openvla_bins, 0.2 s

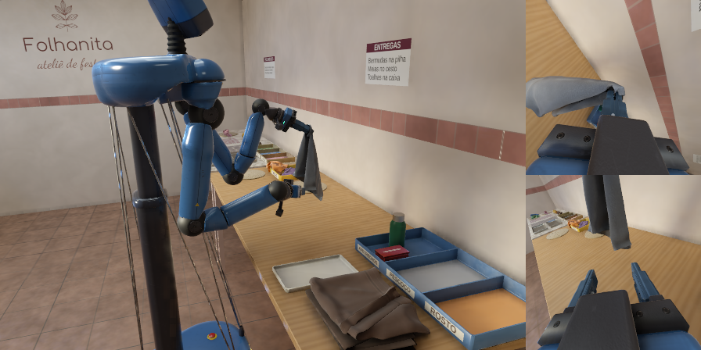R 133 65 1552, 36 3 93, 93 7 -36, 63. L 190 -203 1644, 90 39 22, 42 -57 -70, 2. Base. Camera 720, -4 -96 -28

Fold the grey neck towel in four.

128 128 129 128 123 127 154 127 127 130 128 145 129 0 128 128 128
